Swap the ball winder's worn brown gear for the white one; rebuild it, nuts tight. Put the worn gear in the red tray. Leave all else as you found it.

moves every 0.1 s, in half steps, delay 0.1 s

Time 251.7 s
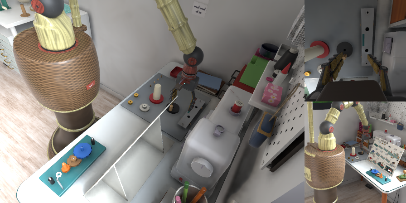C545 R547674423501600500582499443086e479523442

R393486485
R392486483
R391486479
R394486473501498502500
R397486467
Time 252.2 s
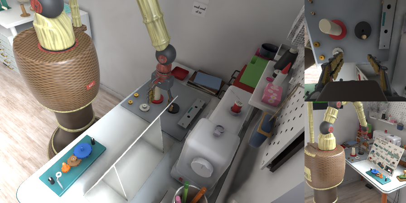C545 R518671418501600500583499444086e464512438

R400486456
R404486447
R408486439
R411486434
R417486429498498501500
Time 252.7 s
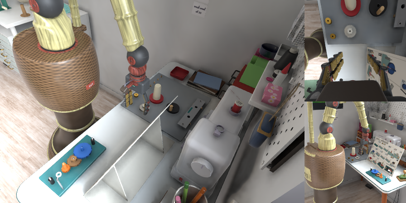C545 R492668405501600501583499444086e450505430

R422486425
R420486423
R420486423
R420486423497500503500
R420486423
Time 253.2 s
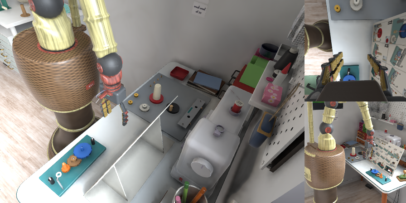C545 R470665385502600501584499445086e436503419

R420486423
R420488423500498503500
R423492423
R427504428
R444530448497500503500
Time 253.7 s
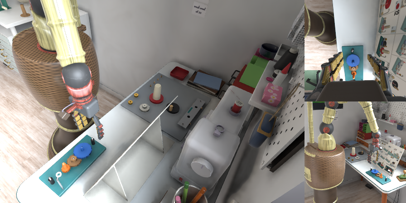C545 R449663365501600502584500446086e424504409

R467552470
R488550489
R499534498
R500514500
R498502501
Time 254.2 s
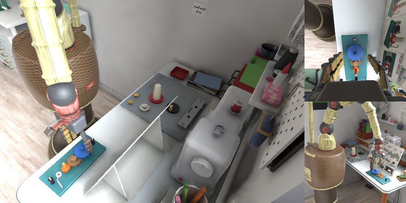C545 R443674359500600501584500446086e424512402

hold
hold
hold
hold
R503496503
R502496506
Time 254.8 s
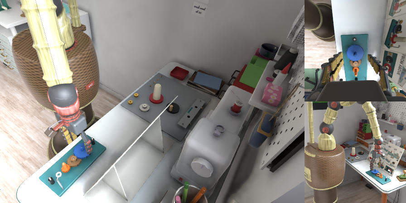C545 R443675359500600500584500446086e424512402

R501498504
R500498503
hold
hold
R500506503
R500518503
